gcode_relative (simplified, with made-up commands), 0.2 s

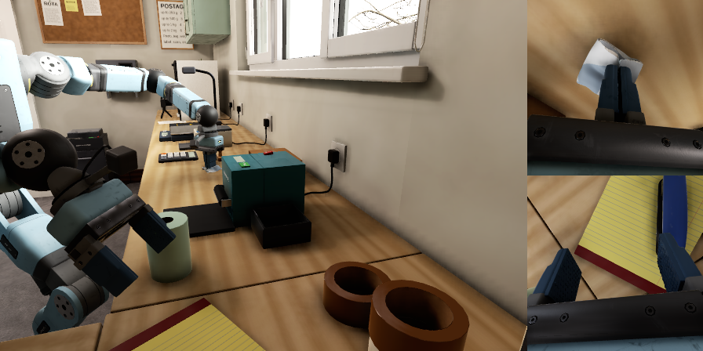R 856 -73 928, 67 21 -72, 30 -96 0, 85. L 447 583 834, 0 0 -100, -100 2 0, 1. Camera 1165 -309 1153, -46 83 -31, 88 48 -1

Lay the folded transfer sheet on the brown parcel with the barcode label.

T2 G91 G1 X-0.5 Y-15.6 Z12.4 A0.0 B0.0 C0.0 S0.0
